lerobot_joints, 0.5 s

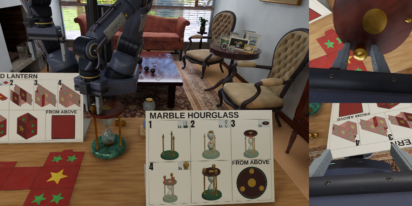R joints -37 9 -4 112 -18 70 41, 349 -94 348, 0 0 -100, 0 -100 0, 110. L joints -6 40 12 92 -33 58 -166, 511 113 210, 0 0 -100, 38 93 0, 38. Torso joints 580. Base. Camera 1221 332 615, -89 0 -46, -2 100 3
{"right_j1.pos": -36.8, "right_j2.pos": 9.4, "right_j3.pos": -3.6, "right_j4.pos": 111.6, "right_j5.pos": -17.6, "right_j6.pos": 70.5, "right_j7.pos": 40.7, "right_grip.pos": 100, "left_j1.pos": -6.2, "left_j2.pos": 40.2, "left_j3.pos": 12.2, "left_j4.pos": 92.2, "left_j5.pos": -32.9, "left_j6.pos": 58.1, "left_j7.pos": -166.2, "left_grip.pos": 34, "t1.pos": 579.7, "forward.pos": 0.0, "left.pos": 0.0, "turn_left.pos": 0.0}

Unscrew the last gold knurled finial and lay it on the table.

{"right_j1.pos": -36.8, "right_j2.pos": 9.4, "right_j3.pos": -3.6, "right_j4.pos": 111.6, "right_j5.pos": -17.6, "right_j6.pos": 70.5, "right_j7.pos": 40.7, "right_grip.pos": 100, "left_j1.pos": -6.1, "left_j2.pos": 40.3, "left_j3.pos": 12.2, "left_j4.pos": 92.1, "left_j5.pos": -32.8, "left_j6.pos": 58.1, "left_j7.pos": -166.1, "left_grip.pos": 0, "t1.pos": 579.7, "forward.pos": 0.1, "left.pos": 0.0, "turn_left.pos": 0.0}
